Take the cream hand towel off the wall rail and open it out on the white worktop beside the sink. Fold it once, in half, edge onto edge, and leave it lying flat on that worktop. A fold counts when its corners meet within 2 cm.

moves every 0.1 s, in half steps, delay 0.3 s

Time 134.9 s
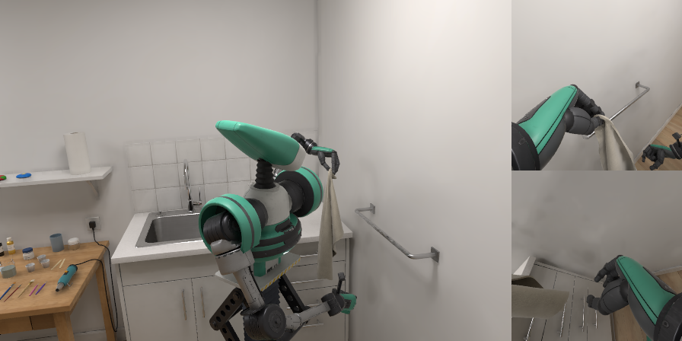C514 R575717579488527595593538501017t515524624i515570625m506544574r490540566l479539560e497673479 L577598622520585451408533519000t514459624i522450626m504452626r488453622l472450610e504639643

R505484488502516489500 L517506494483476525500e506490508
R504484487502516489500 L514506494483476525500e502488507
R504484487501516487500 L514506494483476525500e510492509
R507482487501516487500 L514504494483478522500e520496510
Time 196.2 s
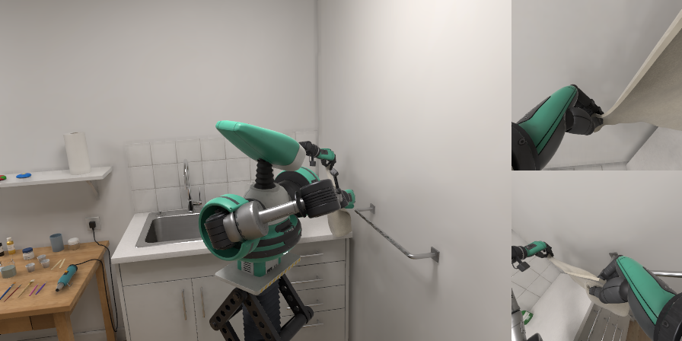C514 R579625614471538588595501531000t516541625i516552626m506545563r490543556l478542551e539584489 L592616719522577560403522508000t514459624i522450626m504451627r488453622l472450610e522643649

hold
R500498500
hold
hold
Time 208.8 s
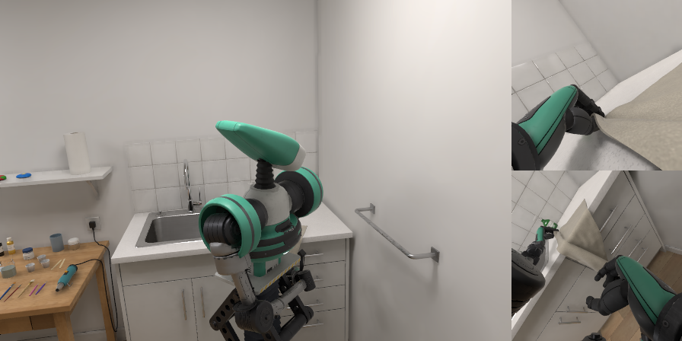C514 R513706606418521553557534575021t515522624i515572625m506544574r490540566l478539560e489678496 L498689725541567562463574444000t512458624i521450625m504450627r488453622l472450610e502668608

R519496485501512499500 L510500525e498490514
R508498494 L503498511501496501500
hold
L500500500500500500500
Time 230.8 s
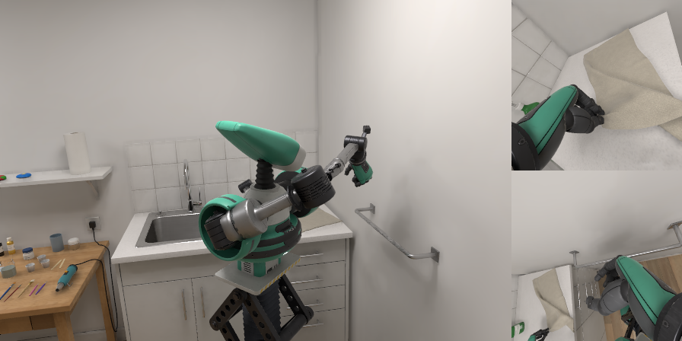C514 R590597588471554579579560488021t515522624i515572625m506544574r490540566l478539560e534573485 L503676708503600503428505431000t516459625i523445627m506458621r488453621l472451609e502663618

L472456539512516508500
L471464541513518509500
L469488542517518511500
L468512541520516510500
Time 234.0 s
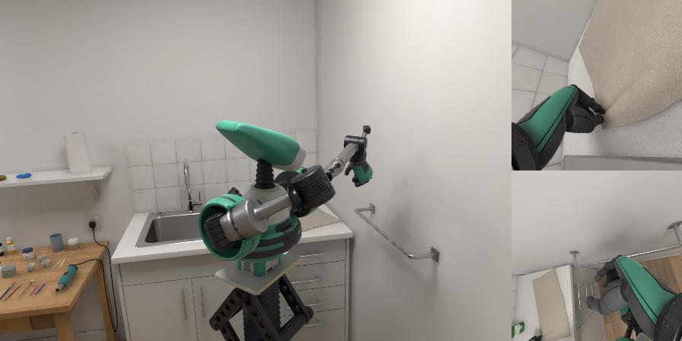C514 R590597588471554579579560488021t515522624i515572625m506544574r490540566l478539560e534573485 L480689738487591540408505461000t516456624i527445627m504457621r487450622l472448610e496641636

Lt500508500i497492499m500495500r500496500l500495499
Lt500501500m500497500
Li499498500
Lt500494500i501499501m500501500r500503500l500503500
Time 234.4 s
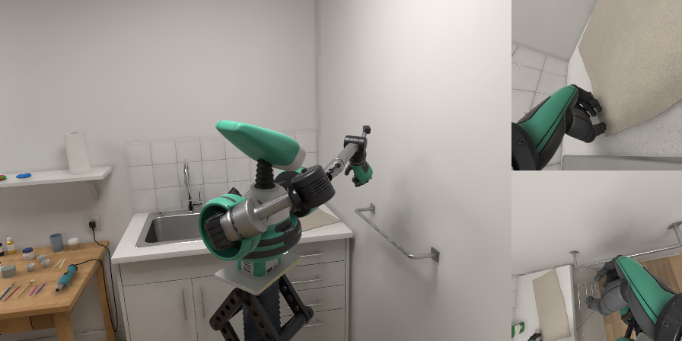C514 R590597588471554579579560488021t515522624i515572625m506544574r490540566l478539560e534573485 L480690738487591540408504461024t515473624i521434625m504436625r488436621l473435609e496641636

Lt501488498i501504500m500503499
Lt502482494i501508498m500505498
Lt501485495i500508498m500505498r500502500l500502500
Lt500496499i500503500m500502500
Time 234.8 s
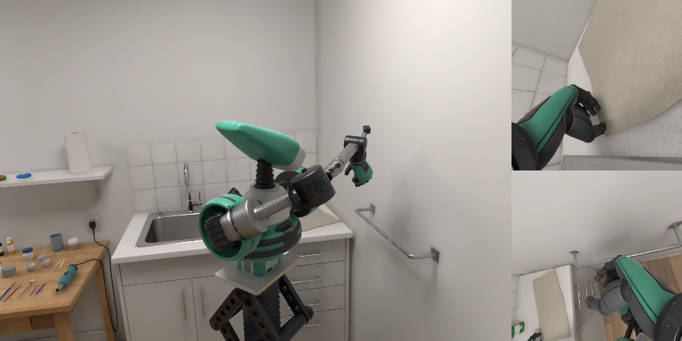C514 R590597588471554579579560488021t515522624i515572625m506544574r490540566l478539560e534573485 L480690738487591540408504461023t515470624i520430625m504435625r487436622l472434609e496641636

Lt499505502i500499501
L500496500t499507503i501498501m500499501
L500488500t499510503i501496501m500496501r500497500l500496501
L503478500t500514502i500494501m500492501r500492500l500492501
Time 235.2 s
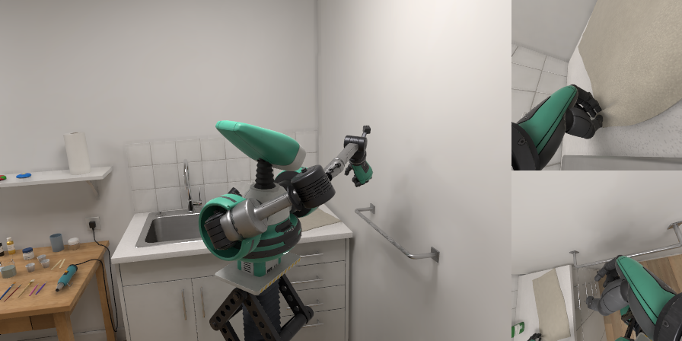C514 R590597588471554579579560488021t515522624i515572625m506544574r490540566l478539560e534573485 L480690738487591540408504461004t516457620i520437624m504439624r487438622l472437609e496641636

L506466500t500514502i500494501m500491501r500490500l500490500
L517458502t500510501r500493500
L537460504497500500500i500498500
L560470503496500499500
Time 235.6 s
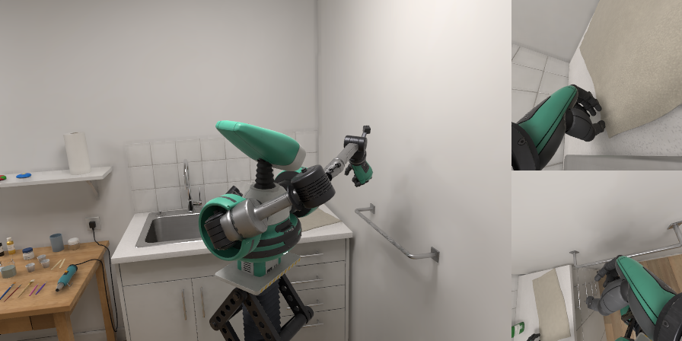C514 R590597588471554579579560488021t515522624i515572625m506544574r490540566l478539560e534573485 L480687738487591540408504461023t515470624i521432625m504433625r487433622l472431610e495641636

L585480505496500499500
L601488505494500497500
L606490505494502497500
L606490505494502497500
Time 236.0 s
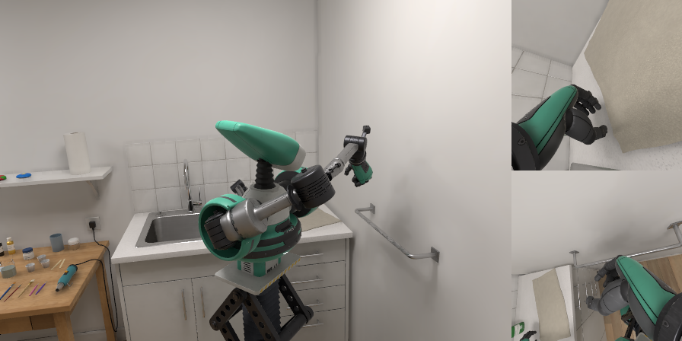C514 R589597588471554579579560488021t515522624i515572625m506544574r490540566l478539560e534573485 L489679738487591538408504461034t515477625i521429625m504429626r487428622l472426609e495643634

L606488505494500497500
L606488505494500497500
L606490505496502499500e538512518
L605492507496502499500
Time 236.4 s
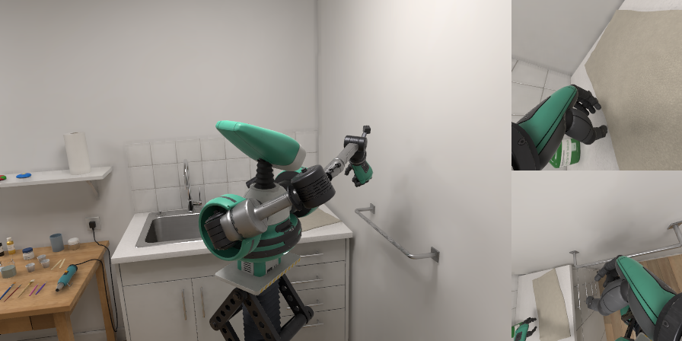C514 R590597588471554579579560488021t515522624i515572625m506544574r490540566l478539560e534573485 L512677740489593534408503461034t515478625i521429625m504429626r487428622l472426609e499647634

L605496510494500497500
L605500512494500497500
L604504514496500499500
L603506515496500499500
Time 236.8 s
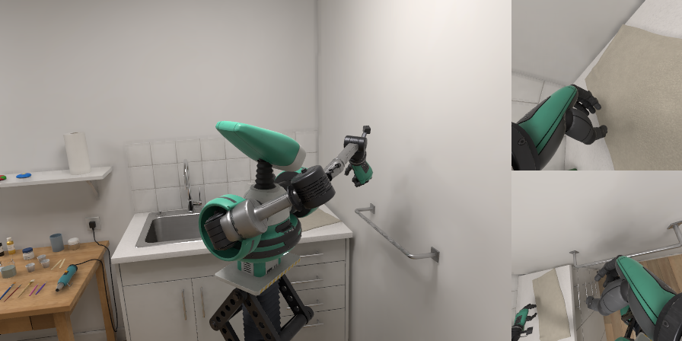C514 R590597588471554579579560488021t515522624i515572625m506544574r490540566l478539560e534573485 L534676741490595531408503462034t515478625i521429625m504429626r487428622l472426609e507649638

L603506515496500499500
L603506515496502499500
L603504515496502499500
L601504514496500499500
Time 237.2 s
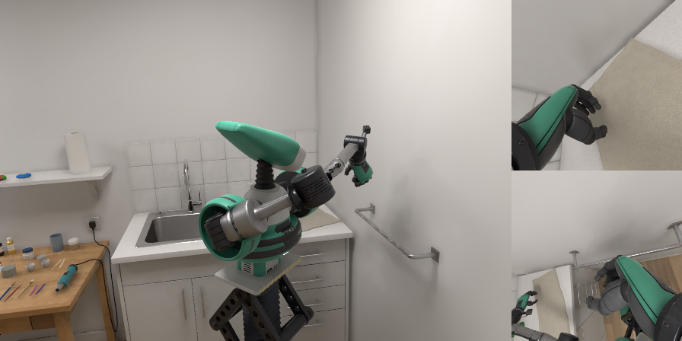C514 R590597588471554579579560488021t515522624i515572625m506544574r490540566l478539560e534573485 L557677744491596526408502461034t515478625i521429625m504429626r487428622l472426609e516648644

L597504516497500497500
L584504515497500497500
L561502510
L537500504
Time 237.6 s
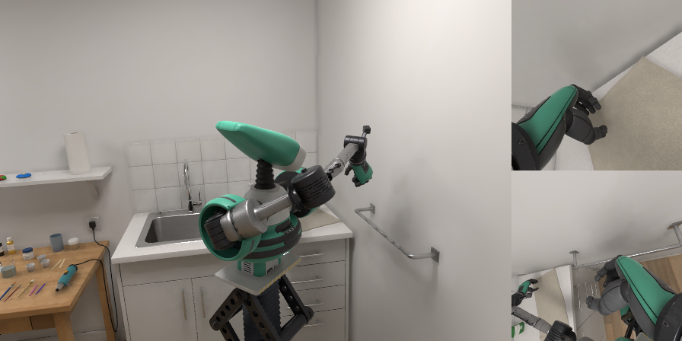C514 R590597588471554579579560488021t515522624i515572625m506544574r490540566l478539560e534573485 L579679747492597522408501462034t515478625i521429625m504429626r487428622l472426609e530643650

L514498502
hold
hold
L500500500
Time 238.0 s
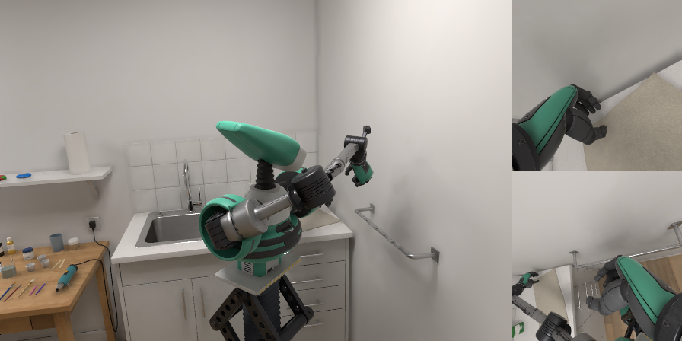C514 R590597588471554579579560488021t515522624i515572625m506544574r490540566l478539560e534573485 L590680748493598521407501462034t515478625i521429625m504429626r487428622l472426609e541637654

L500504500
L500512500
L500522500
L500534503499502499500
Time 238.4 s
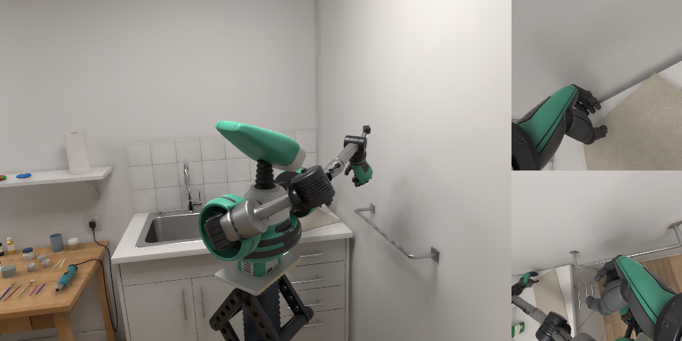C514 R590597588471554579579560488021t515522624i515572625m506544574r490540566l478539560e534573485 L590680748493597521407502462034t515478625i521429625m504429626r487428622l472426609e541637654

L500540503
L500534503500502500500
L499522501
hold
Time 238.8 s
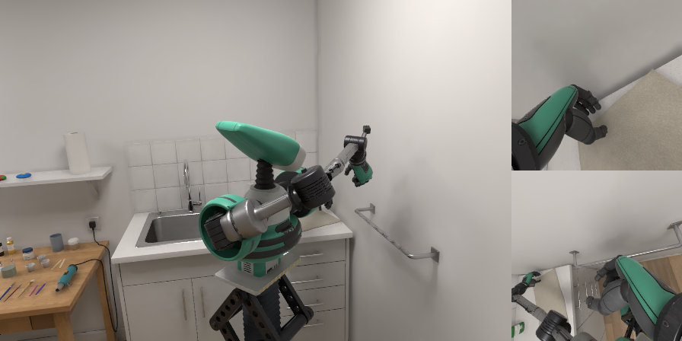C514 R590597588471554579579560488021t515522624i515572625m506544574r490540566l478539560e534573485 L591686749494598521407502463034t515478625i521429625m504429626r487428622l472426609e542637654

hold
hold
L500500500
hold
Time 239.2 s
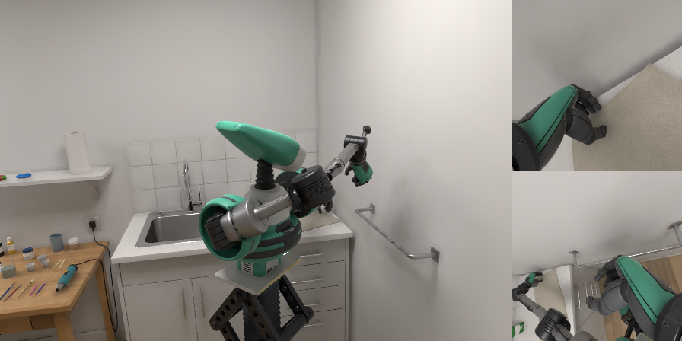C514 R590597588471554579579560488021t515522624i515572625m506544574r490540566l478539560e534573485 L590690749494598521407502463034t515478625i521429625m504429626r487428622l472426609e545636654

hold
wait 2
L500502500
L500508500
L500510500
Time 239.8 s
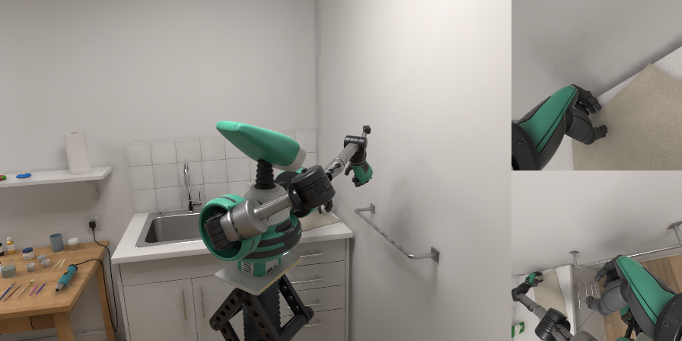C514 R590597588471554579579560488021t515522624i515572625m506544574r490540566l478539560e534573485 L591690749494598521407502463034t515478625i521429625m504429626r487428622l472426609e545636654

L500510500
L500510500
L500498500
Li500499500
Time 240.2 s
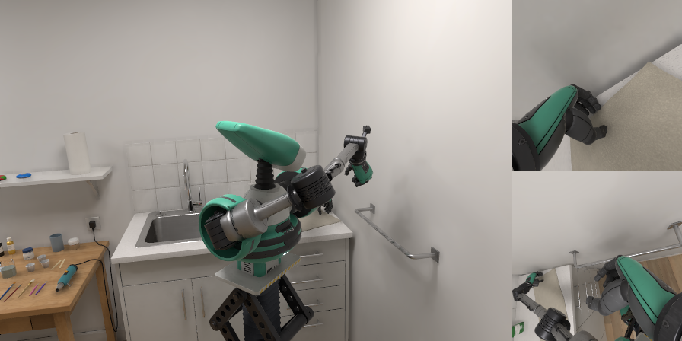C514 R590597588471554579579560488021t515522624i515572625m506544574r490540566l478539560e534573485 L590691749494598521407502463034t515478625i521429625m504429626r487428622l472426609e545635654

hold
L500502500
hold
hold
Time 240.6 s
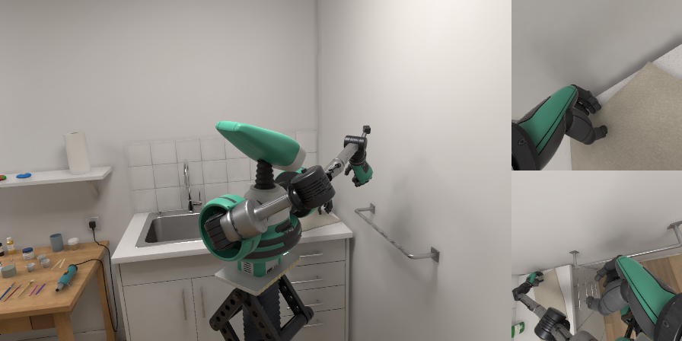C514 R590597588471554579579560488021t515522624i515572625m506544574r490540566l478539560e534573485 L591691749494598521407502463034t515478625i521429625m504429626r487428622l472426609e546635654

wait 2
L500502500
L499504499
Lt500499500m500502500r500501500l500501500
Lt500495500i500504501m500506500r500505500l500505500
L496504499i500504500
Lt500495500i500505500m500506500r500505500l500505500
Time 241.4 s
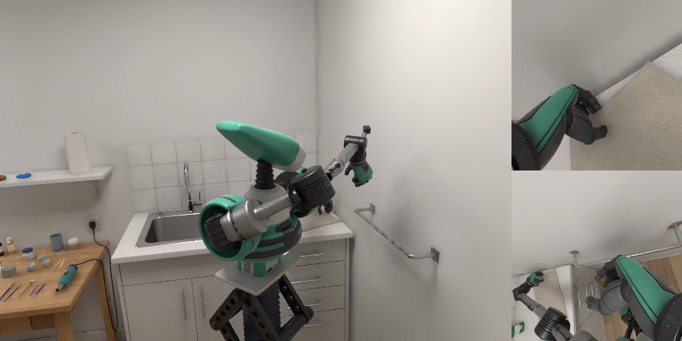C514 R590597588471554579579560488021t515522624i515572625m506544574r490540566l478539560e534573485 L591692749494598521407502463034t515478624i521429625m504429626r487428622l472426609e546635654

L493506499t500495500i500506500m500506500r500505500l500505500
L493504499500500500500t501495500m500506500r500505500l500505500
L491506498t501495500i500506500m500506500r500505500l500505500
L494506497t500495500i500506500m500506500r500505500l500505500
